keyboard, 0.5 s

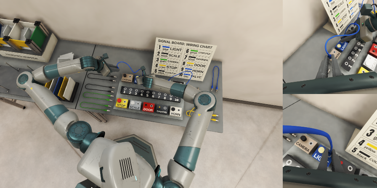R 8 1077 546, -16 81 57, 97 0 26, 13. L -170 954 539, 47 82 33, 58 0 -82, 13. Base. Camera 1157, 0 94 35, 100 0 0

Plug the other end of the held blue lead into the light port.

R> f6 x13 L> x12
